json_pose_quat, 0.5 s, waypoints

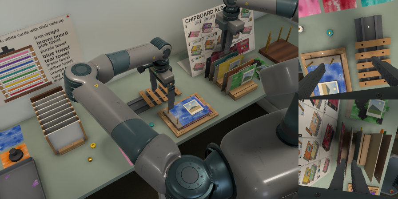R 692 -242 172, 0 1 -100, -98 -19 0, 16. L 602 107 87, -1 0 -100, 98 19 -1, 128. Camera -182 380 966, 66 -18 -73, -33 -94 -7
{"right": {"position": [0.692, -0.242, 0.172], "rotation": [0.001, -0.772, 0.636, 0.004], "gripper": 0.016}, "left": {"position": [0.602, 0.107, 0.087], "rotation": [0.001, -0.637, -0.771, 0.003], "gripper": 0.128}}

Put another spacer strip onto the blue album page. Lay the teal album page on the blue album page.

{"left": {"position": [0.678, 0.159, 0.043], "rotation": [-0.001, -0.635, -0.773, 0.000]}}
